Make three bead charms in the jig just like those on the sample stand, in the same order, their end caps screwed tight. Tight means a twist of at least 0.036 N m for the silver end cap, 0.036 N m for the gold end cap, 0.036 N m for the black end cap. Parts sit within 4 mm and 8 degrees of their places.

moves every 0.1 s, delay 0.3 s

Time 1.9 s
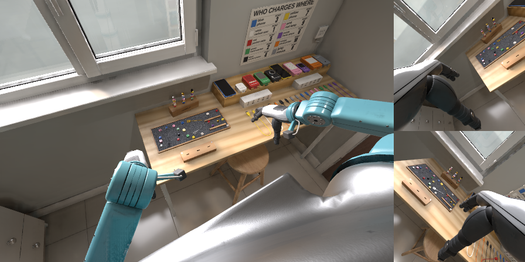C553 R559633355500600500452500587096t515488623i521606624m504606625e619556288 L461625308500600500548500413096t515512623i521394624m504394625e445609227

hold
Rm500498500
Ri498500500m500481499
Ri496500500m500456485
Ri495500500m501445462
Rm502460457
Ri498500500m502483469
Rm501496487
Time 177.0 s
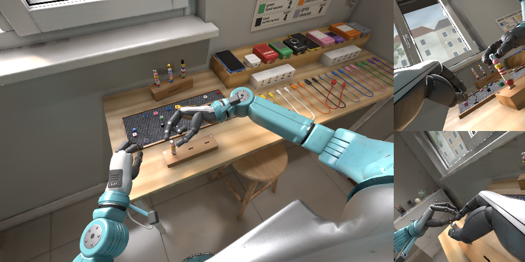C553 R486605323447526419416499554012t515528624i515566626m506544574e585589303 L460614319511559580517578440002t515462624i521445625m504444625e434609197

R498501499t500505499i500493498m500500498e501497502
Rt500504500i500495500m499500500
Rm500500501
Rt500502501i500498501m500500501
Rt500503500i501495500
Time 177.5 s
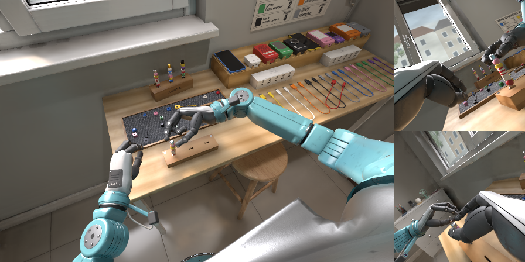C553 R485605323448526419416499554009t515529624i516563625m506544574e585589303 L460614319511559580517578440002t515462624i521445625m504444625e434609197

Rt500504500i501495500
Rt500505500i501494500
Rt500502499i500497499
Rt500507498i501492497m500500498
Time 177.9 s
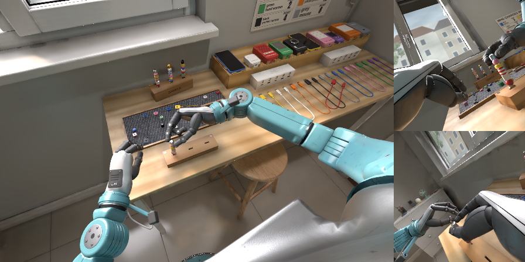C553 R485606323448526419416499554004t515533624i516559626m506543574e585589303 L460614319511559580517578440002t515462624i521445625m504444625e434609197

Rt501513495i502487494m500500497
Rt501515495i502486494m500500497
Rt502515495i502486495m500500497
Rm500500497
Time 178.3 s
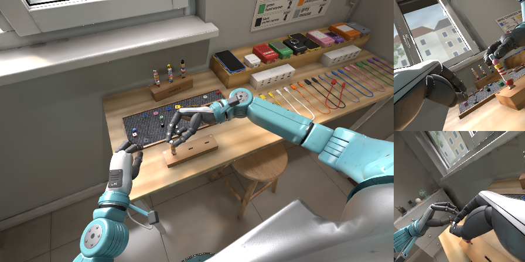C553 R485606323448526419416499554001t515534624i516556626m506544574e585589303 L460614319511559580517578440002t515462624i521445625m504444625e434609197

Rm500500497
Rt501510497i501491497m500500497
Rt501505498i501495498m500500497
Rt500503499i500497499m500500499
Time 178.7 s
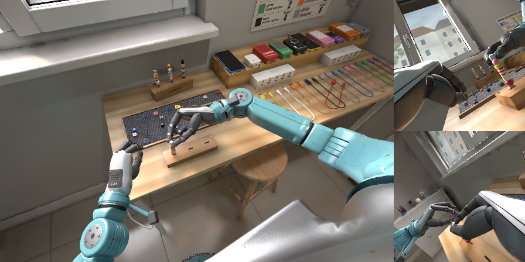C553 R485606323448526419416500554000t515536624i516555625m506544570e585589303 L460614319511559580517578440002t515462624i521445625m504444625e434609197

Rt500501500i500499500m500500502
Rt500499500i500500499m500500502
Rt500499500i500501500
Rt500498500i500502500
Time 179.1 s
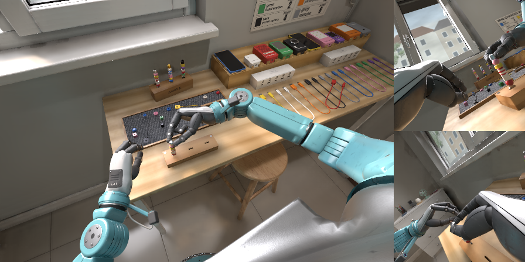C553 R485606323448526419416499554000t515535624i516556626m506544567e585589303 L460614319511559580517578440002t515462624i521445625m504444625e434609197

Rt501497500i500502500
Rt500497500i499503500
Rt500499500
Ri500502500
Ri500503500m500500502
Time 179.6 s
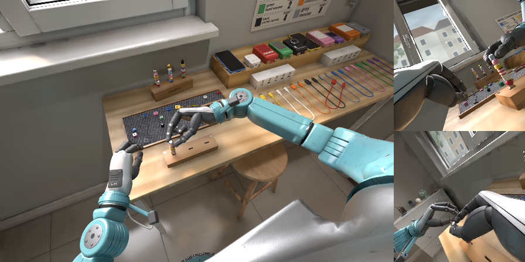C553 R485606323448526419416499554003t515533624i516558626m506544569e585589303 L460614319511559580517578440002t515462624i521445625m504444625e434609197

R500500499
R499500497t500499500m500500502
R499500497m500500502
R499500498m500500502
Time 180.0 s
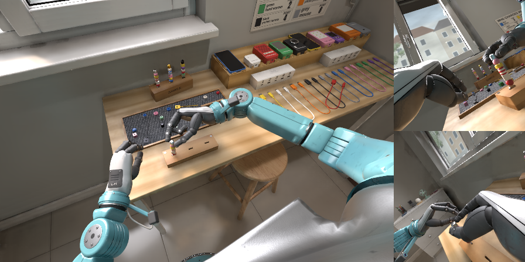C553 R485606323448526419416499554006t515532624i516561625m506544570e585589303 L460614319511559580517578440002t515462624i521445625m504444625e434609197

Rm500500502
Rm500500502
Rt500502500i500497500
Rt500504500i500495500
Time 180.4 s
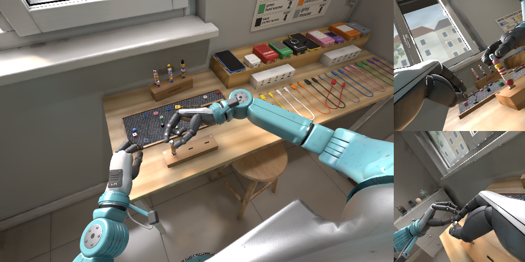C553 R485606322448526419416499554007t515531624i516562626m506544573e586589303 L460614319511559580517578440002t515462624i521445625m504444625e434609198

Ri500495500
Rt500504500i501494500
Rt500499500i500498499
Rt500505498i501493497m500500499
Rt501512496i502488495m500500497
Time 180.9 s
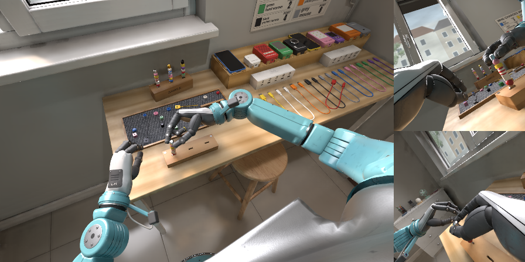C553 R485606322448526419416499554003t515534624i516558626m506544574e586589303 L460614319511559580517578440002t515462624i521445625m504444625e434609198

Rt502516495i503486495
Rm500500497
Rt501507497i501493497m500500497
Rt500502499i499498499m500500497
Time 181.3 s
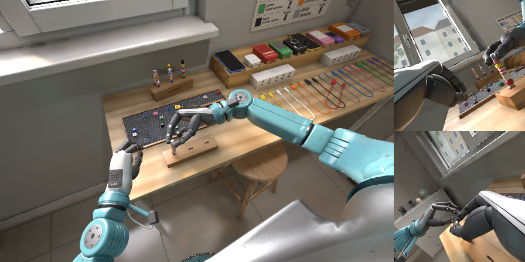C553 R485606322448526419416499554000t515534624i516555625m506544573e586589303 L460614319511559580517578440002t515462624i521445625m504444625e434609197

Rt499494502i498505502m500499504
Rt500499501i500502501m500499504
Rt500502500i500498499m500500499
Rt500500501i500500501m500501502
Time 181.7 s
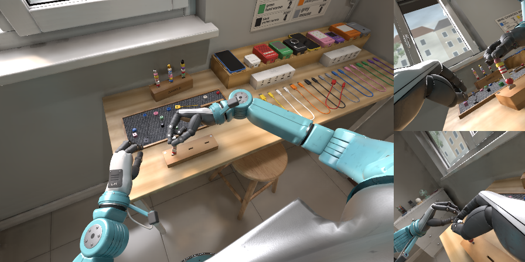C553 R485606322448526419416499554000t516539622i517551623m506544569e586589303 L460614319511559580517578440002t515462624i521445625m504444625e434609197

Rt500502501i499504501
hold
Rt500504500m500500501
Rt500502500i500499500
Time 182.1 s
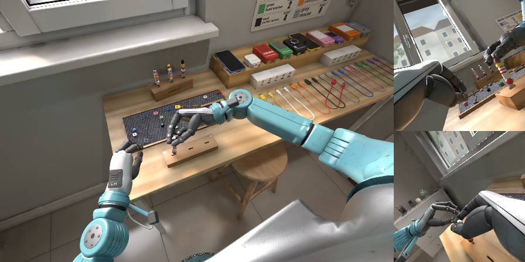C553 R485606322448526419416499554000t515538623i517553625m506544571e586589303 L460614319511559580517578440002t515462624i521445625m504444625e434609198

Rt500505498i501494498m500500499
hold
Rt500498499i500500499
Rt500489501i499509501m500500501
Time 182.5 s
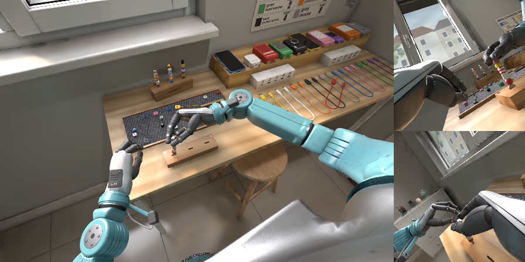C553 R485606322448526419416499554000t515540624i516556625m506544574e585589303 L460614319511559580517578440002t515462624i521445625m504444625e434609198

Rt500486501i499513501
Rt500488501i499511501
hold
hold
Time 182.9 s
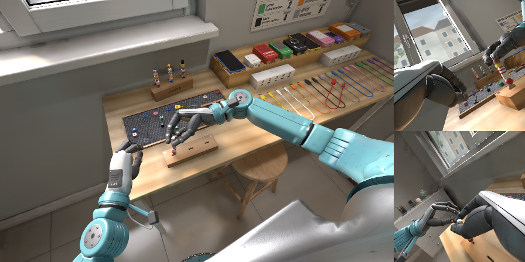C553 R485606322448526419416499554000t515538624i516556625m506544574e586589303 L460614319511559580517578440002t515462624i521445625m504444625e434609198

hold
hold
hold
R500499500501499500500
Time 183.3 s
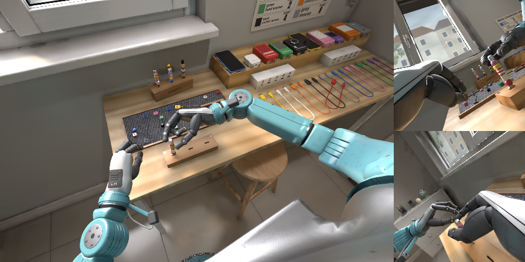C553 R485606322448526419416499554014t515526625i515567626m506544574e586589303 L460614319511559580517578440002t515462624i521445625m504444625e434609198

R500495500503497500500
R499492500505495501500
R499489500507493502500
R498488500509490503500
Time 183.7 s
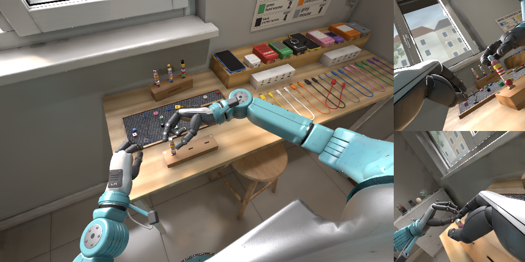C553 R485605322448527419415499553014t515526625i515567626m506544574e585589303 L460614319511559580517578440002t515462624i521445625m504444625e434609198

R498490500511488503500
R498492499513487503500
R498493500513487504500
R498494500513487504500
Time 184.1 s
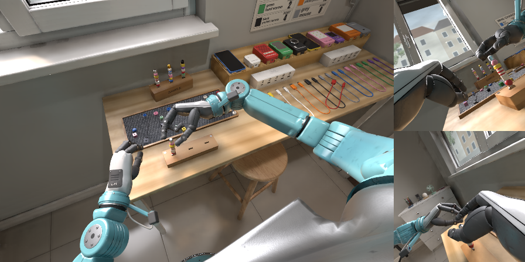C553 R485601322457534416410491542014t515526625i515567626m506544574e583588306 L460614319511559580517578440002t515462624i521445625m504444625e434609198

R498495500512487503500
R497496499512487503500
R497496499513487504500
R498496499513487504500
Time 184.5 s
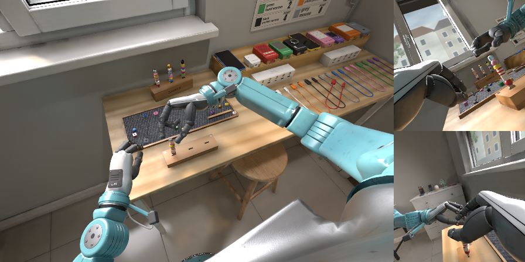C553 R484599322471548417405480522014t515526625i515567626m506544574e577586311 L460614319511559580517578440002t515462624i521445625m504444625e434609197

R498496499513487503500
R498496499513487503500
R498496499512487503500
R499497499512487503500
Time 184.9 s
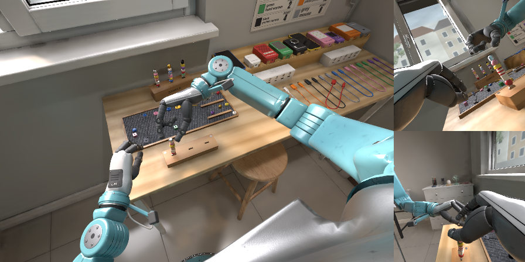C553 R484598322483561423404473500014t515526625i515567626m506544574e570584316 L460614319511559580517578440002t515462624i521445625m504444625e434609197

R499498499513487504500
R500498499513488504500
R500498499513488503500
R499497499512487503500
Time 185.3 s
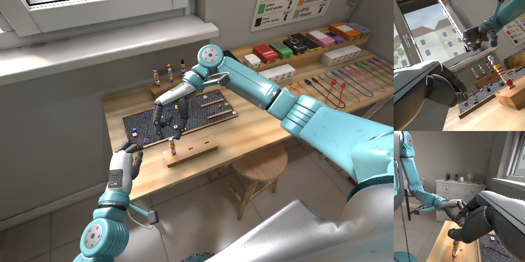C553 R484597322493574433407470477014t515526625i515567626m506544574e564581319 L460614319511559580517578440002t515462624i521445625m504444625e434609197

R499497499512487503500
R500498499513487503500
R500499498513487504500
R499499498512487504500
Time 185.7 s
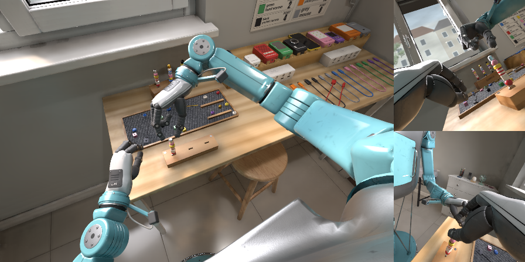C553 R484596322500585447415472455014t515526625i515567626m506544574e560578322 L460614319511559580517578440002t515462624i521445625m504444625e434609198

R499499498512487503500
R500499499513487503500
R500498498513487504500
R500498498512487504500
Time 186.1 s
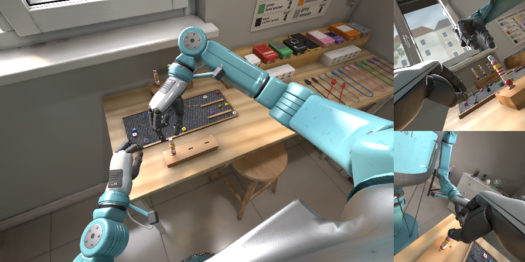C553 R484596322504593464427478436014t515526625i515567626m506544574e557575324 L460614319511559580517578440002t515462624i521445625m504444625e434609198

R500499498512487503500
R500500498512488503500
R501500498511489503500
R501500498509491502500
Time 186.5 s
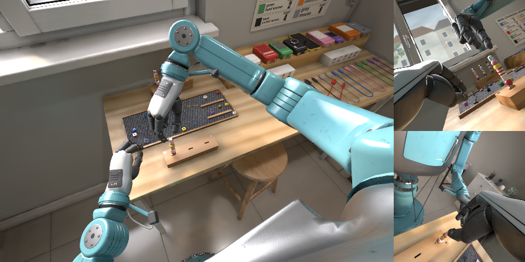C553 R484596322504598482441488420014t515526625i515567626m506544574e555573325 L460614319511559580517578440002t515462624i521445625m504444625e434609197

R501499500507493502500
R500499500504496501500
hold
hold
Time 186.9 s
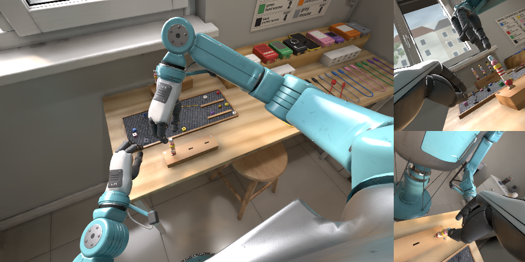C553 R484596322502600497454498411014t515526625i515567626m506544574e554571326 L460614319511559580517578440002t515462624i521445625m504444625e434609197

Ri500501500
Rt500493501i500509502m499500508
Rt499480502i502522502m498505527
Rt500469500i506530500m498531545
Rt500470497i506525497m497553539
Rt501480496i506517496m502554521
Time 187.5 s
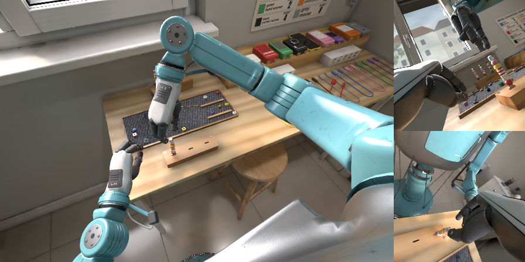C553 R484596322501600500456500410017t515525625i515570626m506544576e554571326 L460614319511559580517578440002t515462624i521445625m504444625e434609198

Rm503533505
Rt500496499m503515500
hold
hold
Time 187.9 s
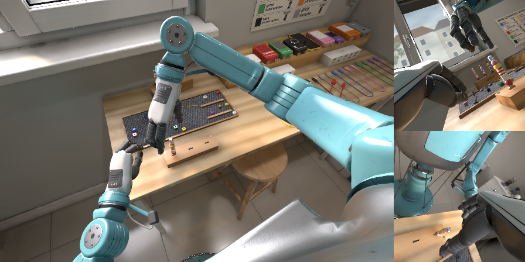C553 R484596322501600500456500410082t515494625i521599626m503583624e554571326 L460614319511559580517578440002t515462624i521445625m504444625e434609198

hold
Rt500504501i500491501m500496500
R500501500t500510502i500485502m500490500
R500502500t500512501i501485501m500488500
R500503500t500513500i501487500m500488500
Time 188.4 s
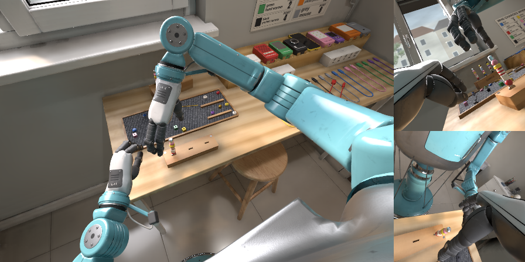C553 R484596322501600500456500410096t515488623i523606624m506606625e554571326 L460614319511559580517578440002t515462624i521445625m504444625e434609198

R500505500t500510500i500489500m500488500
R500506500t500511500i500488500m500488500
R500508500500499501500t500512500i500488500m500488500
R500509500t500511500i500488500m500488500
